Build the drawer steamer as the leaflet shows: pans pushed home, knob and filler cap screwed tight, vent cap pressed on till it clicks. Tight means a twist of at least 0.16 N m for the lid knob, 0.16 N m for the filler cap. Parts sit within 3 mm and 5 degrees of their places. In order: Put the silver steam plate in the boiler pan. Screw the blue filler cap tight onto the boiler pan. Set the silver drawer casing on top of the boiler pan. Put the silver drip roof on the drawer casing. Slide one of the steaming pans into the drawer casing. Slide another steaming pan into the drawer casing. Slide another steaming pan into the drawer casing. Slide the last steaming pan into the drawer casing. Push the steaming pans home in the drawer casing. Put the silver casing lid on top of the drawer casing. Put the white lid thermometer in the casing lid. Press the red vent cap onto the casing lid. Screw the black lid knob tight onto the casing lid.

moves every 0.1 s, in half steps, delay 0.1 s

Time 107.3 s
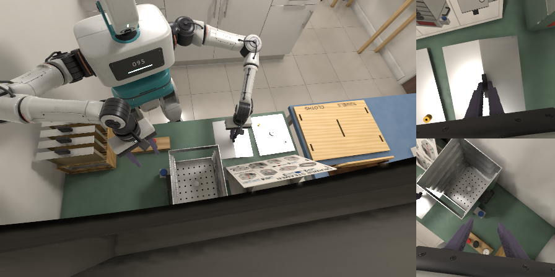C567 R456675302511599487422501438064e374612316 L553756362501600491401500488011e560665438

L500482500
L500466500
R500500500 L499450502e502476508
L499432502
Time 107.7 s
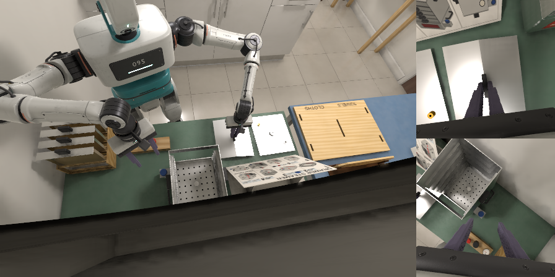C567 R456675302511599487422501438064e374611316 L553749362501600491401500488011e560662440

L497422501
L495418497
L494416494
L493414496
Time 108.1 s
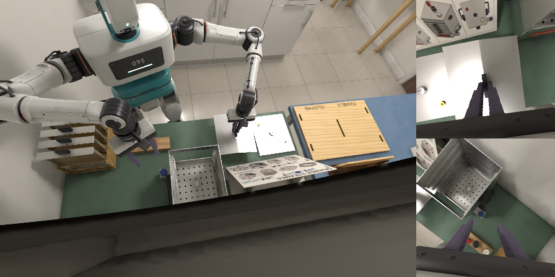C567 R456675302511599487422501438064e374611316 L552731362501600491401500488011e561657442

L493414496
L495416497
L497418498
L498416499e498470492
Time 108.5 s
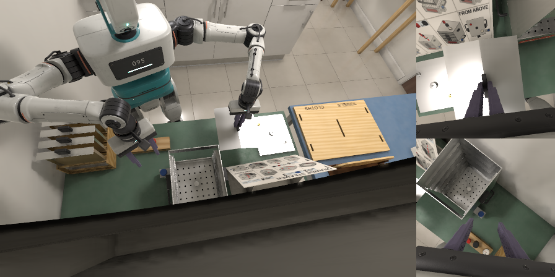C567 R456675302511599487422501438064e374611316 L551713361501600491401500488011e561652441

L497414498
L490418494
L481428489
L468446480
